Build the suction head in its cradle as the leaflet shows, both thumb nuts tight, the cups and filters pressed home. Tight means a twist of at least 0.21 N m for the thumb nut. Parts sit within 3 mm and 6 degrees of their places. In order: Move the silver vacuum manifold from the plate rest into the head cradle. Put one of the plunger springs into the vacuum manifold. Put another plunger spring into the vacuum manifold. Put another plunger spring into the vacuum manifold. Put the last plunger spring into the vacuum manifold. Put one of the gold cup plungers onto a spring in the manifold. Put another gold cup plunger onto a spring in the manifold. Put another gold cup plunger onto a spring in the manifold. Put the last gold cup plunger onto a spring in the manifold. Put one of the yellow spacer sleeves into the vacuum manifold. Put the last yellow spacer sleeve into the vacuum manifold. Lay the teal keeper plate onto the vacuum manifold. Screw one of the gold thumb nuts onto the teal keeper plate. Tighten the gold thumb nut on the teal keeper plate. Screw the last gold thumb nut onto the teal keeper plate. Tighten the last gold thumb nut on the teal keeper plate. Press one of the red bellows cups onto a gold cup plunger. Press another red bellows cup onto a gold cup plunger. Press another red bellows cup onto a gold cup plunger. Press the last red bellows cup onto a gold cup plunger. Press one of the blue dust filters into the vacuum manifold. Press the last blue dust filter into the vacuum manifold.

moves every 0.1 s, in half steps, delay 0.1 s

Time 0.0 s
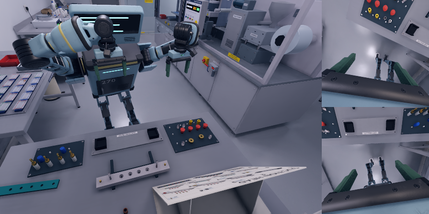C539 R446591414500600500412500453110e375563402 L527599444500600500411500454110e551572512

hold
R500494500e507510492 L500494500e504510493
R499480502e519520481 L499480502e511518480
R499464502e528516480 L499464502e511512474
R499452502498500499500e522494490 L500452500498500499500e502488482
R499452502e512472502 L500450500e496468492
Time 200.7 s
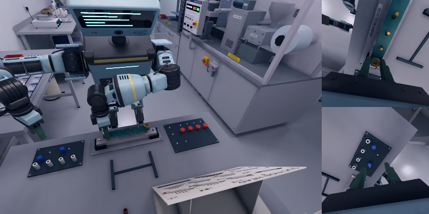C539 R380629355500600500412500547052e318583399 L442644372500600499532499405027e513581402

L500502500500608500500
L500502500500608500500
L500502500500608500500
L500502500500608500500
L500502500500608500500
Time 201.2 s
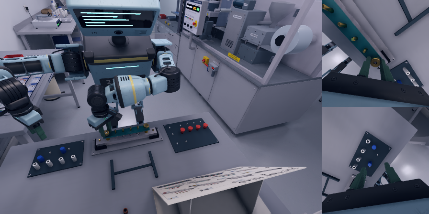C539 R380629355500600500412500547052e318583399 L442644372500600500435499424027e513584401

L500502500500610500500
L500502502500606500500
L500502502500590500500
L500502502500574500500e498500500
L500502500500568500500
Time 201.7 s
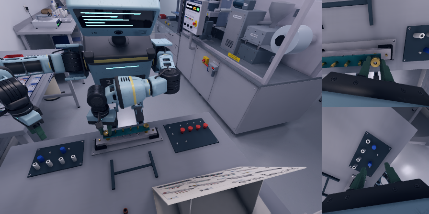C539 R380630355500600500412500547052e318583399 L442644372500600500400500508027e513586401

L500502500500562500500
L500502500500538500500
hold
hold
L500502500500516500500
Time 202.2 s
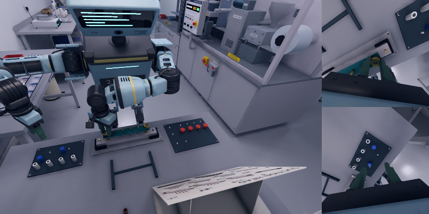C539 R380629355500600500412500547052e318583399 L442644372500600500409500542026e513586401

L500502500500528500500
L500502500500520500500
hold
hold
L500502500500502500516
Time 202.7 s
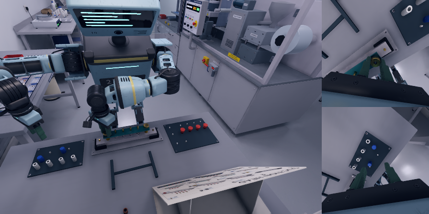C539 R380629355500600500412500547052e318583399 L442644372500600500415500553026e513586401

hold
hold
hold
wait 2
L500478500
L502456500500496500497
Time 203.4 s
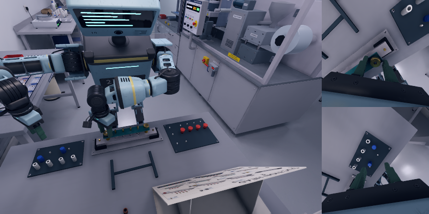C539 R380629355500600500412500547052e318583399 L442644372500600500416500554042e513586401

L517454504500484500500
L539462510502468500500
L564474514502452500500
L584486517500440500500
L592494519500436500500e589486525
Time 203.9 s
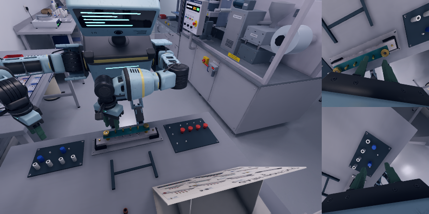C539 R380630355500600500412500547052e318583399 L452634374500600500404500528039e522580403

L593498522500436500500e587486531
L593502522502436500500e588490537
L592506521502436500500e585498540
L594508520500436498500
L594510522502436499500
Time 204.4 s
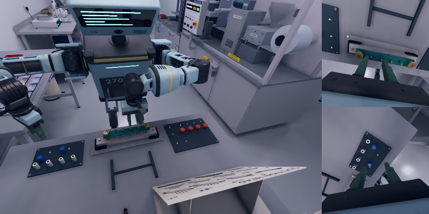C539 R380630355500600500412500547052e318582399 L478634380499600499406499467039e546578412

L592506519500436500500
L592512521500436500500
L592516521502436500500
L592518519502436499500e560504563
L590518519500436498500e552500563
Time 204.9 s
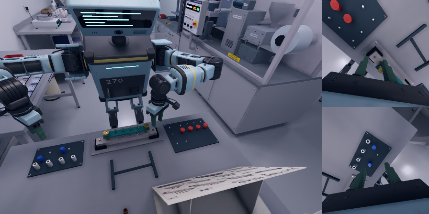C539 R380629355500600500412500547052e318583399 L504637386499600500443499418039e567580428

L590520521500436500500
L590524521500436500500
L588528520500438498500
L582534519502440499500
L572538516500444500500
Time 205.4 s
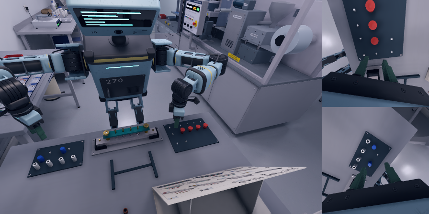C539 R380629355500600500412500547052e318582399 L528644392500600499500499400039e580583447

L549536510500456500500
L525532506500472500500
L510518502500486500500
hold
hold
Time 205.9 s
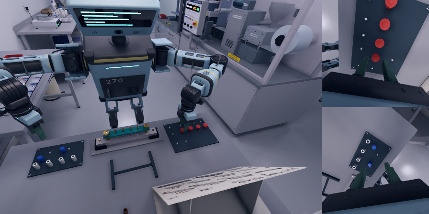C539 R380629355500600500412500547052e318582399 L538651394499600499530500405039e584587455

hold
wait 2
L500520498500500498500
L500538498e495506488
L500542500
L500534500
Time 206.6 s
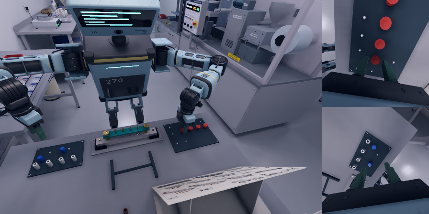C539 R380629355500600500412500547052e318582399 L538657393500600500529500404039e584588454

L500520502
L500506500
hold
hold
L500500500500500500479
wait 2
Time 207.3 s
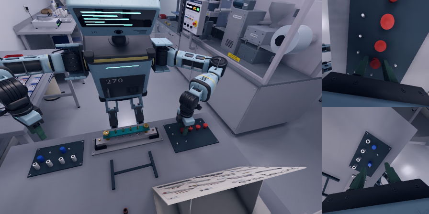C539 R380629355500600500412500547052e318582399 L538660394500600500529500404039e584590454

hold
hold
hold
hold
L500500500500500500497
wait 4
L498478500
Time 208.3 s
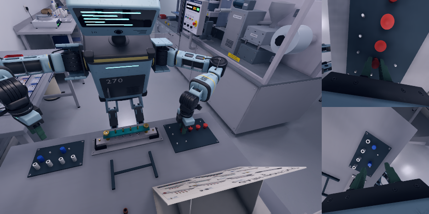C539 R380629355500600500412500547052e318582399 L538660394500600500529500404020e584590454

L494454499
L477434494
L457426491
L435430488
L423442486e469464445
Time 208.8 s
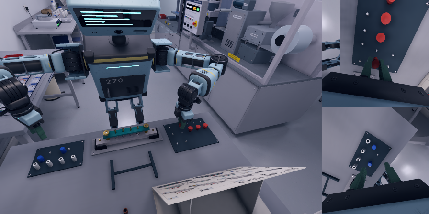C539 R380629355500600500412500547052e318582399 L532647392500600499529499404020e583585451

L413452484
L409458483
L407466483
L406470482
L404476482e434478434
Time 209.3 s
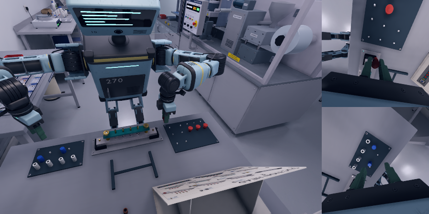C539 R380630355500600500412500547052e318582399 L509634388500600500529499404020e571577434

L404480482e431474439
L407486483
L415492485
L435500488
L459508492
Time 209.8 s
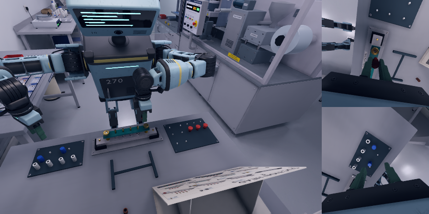C539 R380629355500600500412500547052e318583399 L483629383501600500529500404020e552572417

L483506496
L496502499
hold
hold
hold
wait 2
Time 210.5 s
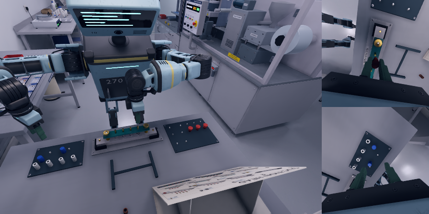C539 R380629355500600500412500547052e318583399 L478630382500600500529500404020e548573414

L500516500
L500530502
L501534502
L502530500
L500524500
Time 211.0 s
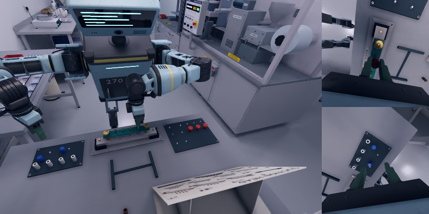C539 R380630355500600500412500547052e318583399 L478636382500600500529500404021e548576414

L500518500
L500510500500500500504
hold
L500500500500500500504
hold
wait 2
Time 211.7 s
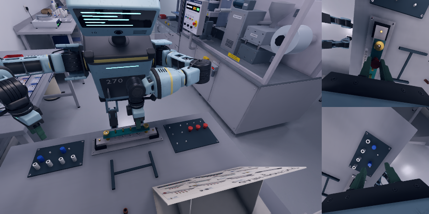C539 R380629355500600500412500547052e318583399 L478639382500600500529500404024e548578413

L500506500
L500512500
L502518500500500500504
L502522500
hold
hold
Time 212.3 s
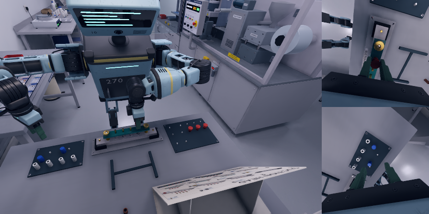C539 R380629355500600500412500547052e318583399 L478640382500600499529499404024e549578413

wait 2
L502508500
L502500500
L502498500
hold
L500498502
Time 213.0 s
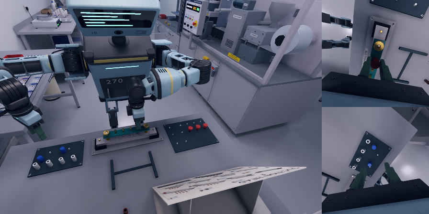C539 R380630355500600500412500547052e318583399 L478640382500600500529500404024e549578413

hold
L500498500
L500498500500500500516
hold
hold
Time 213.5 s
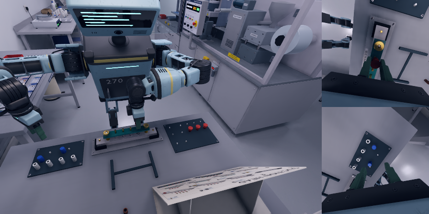C539 R380629355500600500412500547052e318583399 L478639382500600500529500404031e549578413

hold
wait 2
L500478500
L502456500
L512452501e506470510
L528462505e518476517
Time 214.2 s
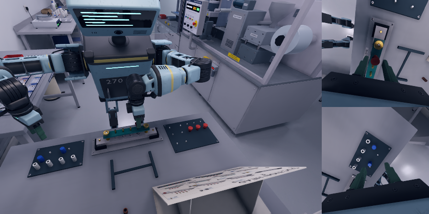C539 R380629355500600500412500547052e318583399 L478634382500600499529499404040e549576414

L559478511e547488535
L588492518
L606506523
L608514523
L606516521
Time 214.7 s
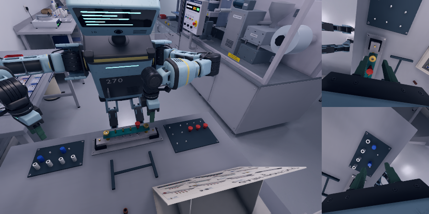C539 R380630355500600500412500547052e318582399 L496629386500600499529499404040e563574426

L604520520e560516573
L604526520e553514575
L604528520
L604532522
L600538521
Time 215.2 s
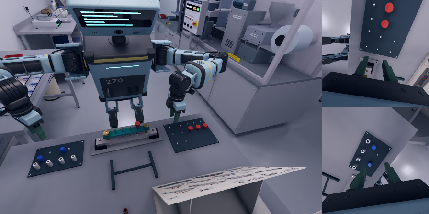C539 R380629355500600500412500547052e318582399 L525635392500600499529499404040e580579447

L592546519
L578552516
L553550510
L528540505
L510522502
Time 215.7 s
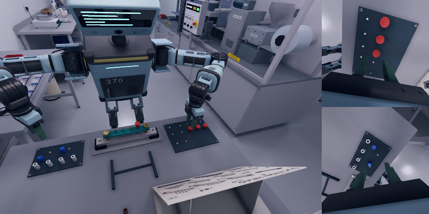C539 R380629355500600500412500547052e318582399 L548648397500600500529500404040e587587464

hold
hold
hold
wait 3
L499520498
L499540498e497506489
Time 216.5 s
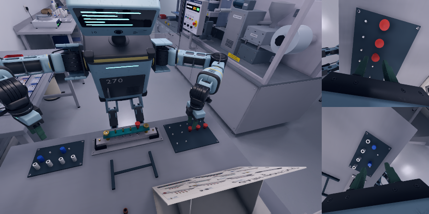C539 R380629355500600500412500547052e318582399 L549651397500600499529499404040e587588465

L500546500
L500536500
L500520500
L500508500
hold
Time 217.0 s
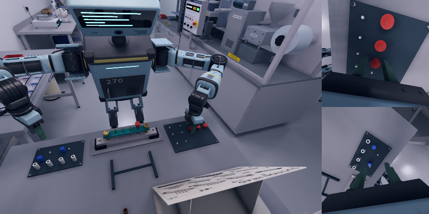C539 R380629355500600500412500547052e318583399 L549660397500600500529500404040e587590463

hold
L500498500500500498478
hold
hold
hold
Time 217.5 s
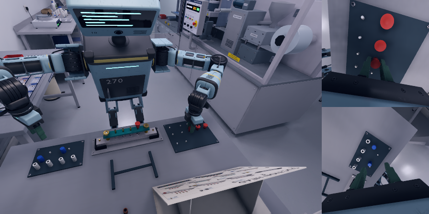C539 R380629355500600500412500547052e318583399 L549660397501600500529499404023e587590463

hold
hold
hold
L498480500500498500497
L494456499
L477436494
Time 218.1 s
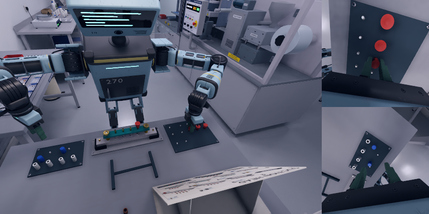C539 R380630355500600500412500547052e318583399 L549659397501600500530500405020e587590463

L455428491
L436430486
L422440484e476468442
L414452482e473470437
L410458481e467474434
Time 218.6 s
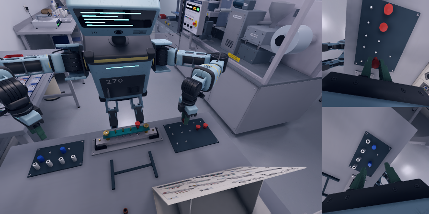C539 R380629355500600500412500547052e318582399 L535641394501600500530499405020e584583454

L408466481e460476430
L406466478500500502500e454474430
L406476480e448476431
L406478480
L404480480
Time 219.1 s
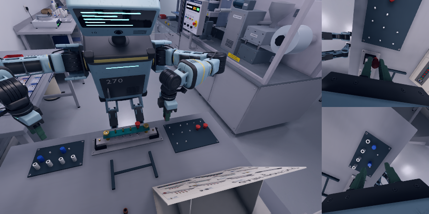C539 R380630355500600500412500547052e318583399 L510631389500600500530500405020e572576435

L402484479
L402488479
L404492480
L408500481e424490452
L418508483
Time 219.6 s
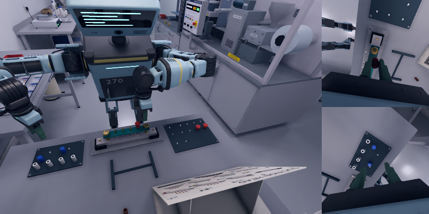C539 R380629355500600500412500547052e318583399 L483627383500600500530500405020e552572417

L441514489
L465520493
L484512496
L496504499
hold
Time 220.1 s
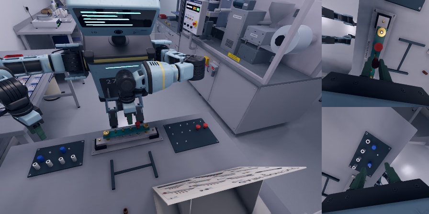C539 R380630355500600500412500547052e318582399 L469630380500600500530500405020e540573410

hold
hold
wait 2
L502516500
L502530500
L502532500
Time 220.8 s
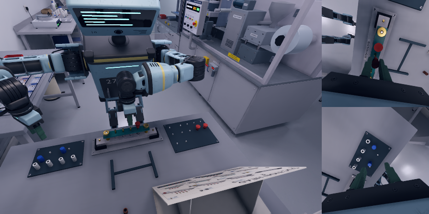C539 R380629355500600500412500547052e318582399 L469633380500600500530500405020e540574410

L500528500
L500524500
L500518500
L500510500
hold
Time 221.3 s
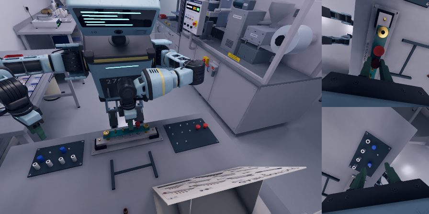C539 R380629355500600500412500547052e318582399 L469639380500600500530500405023e541578409

hold
L500508500
L500514500
L500518500
L500522500500502500504
L502522500
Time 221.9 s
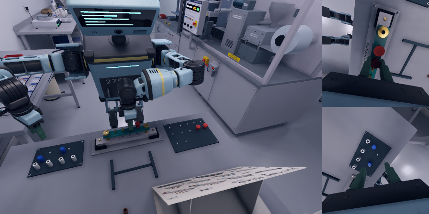C539 R380629355500600500412500547052e318582399 L469640380500600499530499405024e540578409

hold
hold
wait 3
L502510500
L502498500
hold
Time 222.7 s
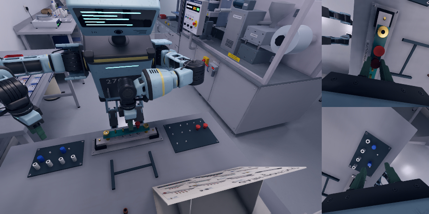C539 R380630355500600500412500547052e318582399 L469640380500600499529499404024e541578409

L500496500
hold
hold
L500498500500500500516
hold
hold
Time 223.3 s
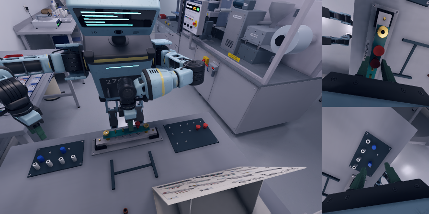C539 R380629355500600500412500547052e318582399 L469639380500600499529499404039e541578409

hold
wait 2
L500478500
L502456500
L512450503
L525458506
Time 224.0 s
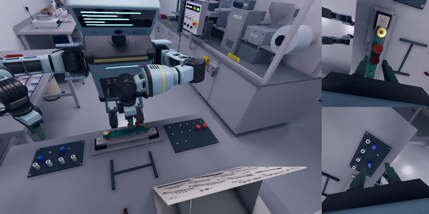C539 R380629355500600500412500547052e318582399 L470633380500600499529499404040e541575410

L557472512e548480529
L586486518e571488545
L602496522
L603502524
L603510524
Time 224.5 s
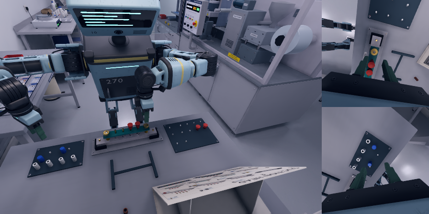C539 R380629355500600500412500547052e318583399 L490628384500600499529499404040e556572420

L604512522
L604514522
L601516524e557510575
L601520524
L600520521
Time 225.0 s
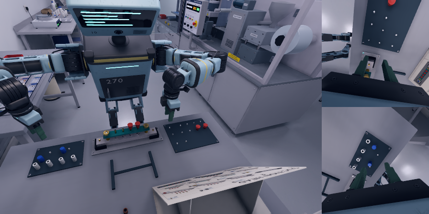C539 R380629355500600500412500547052e318583399 L518631391500600499529499404040e575577440

L602526522
L602528522
L599532523
L595536522
L588544518e513516553
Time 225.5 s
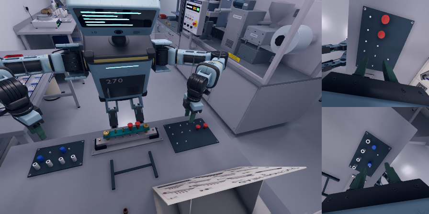C539 R380629355500600500412500547052e318582399 L546639397500600499529499404040e586583462

L576550517e508512541
L551544511
L525536506
L510522502
hold
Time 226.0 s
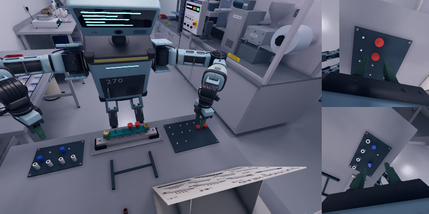C539 R380629355500600500412500547052e318583399 L561651401500600499529500404040e589587472

hold
hold
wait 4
L500520500
L499540498
L500546500
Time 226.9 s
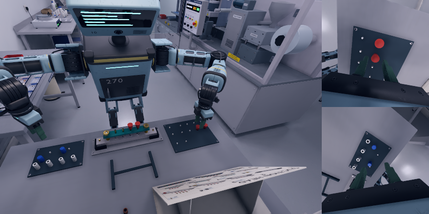C539 R380629355500600500412500547052e318583399 L561654401500600499529499404040e589588472

L500538500
L500522500
hold
hold
L500500500502500500478
